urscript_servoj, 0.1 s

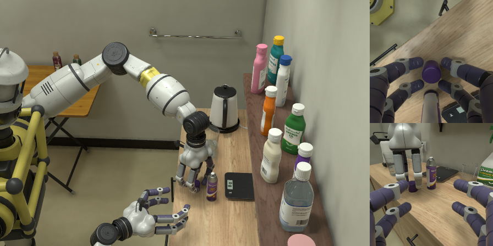R joints 46 41 -66 136 -2 -56 151, 675 -25 106, 81 56 -18, 57 -82 0, 101, tips 29 -63 234, 29 63 234, -29 63 234, -29 -63 234. L joints 118 18 -127 82 -58 70 95, 783 162 42, 0 0 -100, 69 72 0, 37, tips 29 33 233, 29 -30 232, -29 -30 232, -29 29 232. Torso joints 518. Camera 603 -1270 1439, 7 80 -59, 100 -9 0
servoj([0.8013, 0.7110, -1.1473, 2.3805, -0.0426, -0.9746, 2.6284]) # right
rq_move(128) # right
set_thumb([0.029, -0.063, 0.234]) # right
set_index([0.029, 0.063, 0.234]) # right
set_middle([-0.029, 0.063, 0.234]) # right
set_ring([-0.029, -0.063, 0.234]) # right
servoj([2.0566, 0.3071, -2.2135, 1.4263, -1.0105, 1.2168, 1.6657]) # left
rq_move(208) # left
set_thumb([0.029, 0.033, 0.233]) # left
set_index([0.029, -0.030, 0.232]) # left
set_middle([-0.029, -0.030, 0.232]) # left
set_ring([-0.029, 0.029, 0.232]) # left
set_torso([0.518])

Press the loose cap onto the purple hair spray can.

set_index([0.029, 0.064, 0.234]) # right
set_middle([-0.029, 0.064, 0.234]) # right
servoj([2.0459, 0.3080, -2.2165, 1.4327, -1.0229, 1.1991, 1.6732]) # left
rq_move(222) # left
set_thumb([0.029, 0.031, 0.233]) # left
set_index([0.029, -0.027, 0.232]) # left
set_middle([-0.029, -0.026, 0.232]) # left
set_ring([-0.029, 0.027, 0.233]) # left
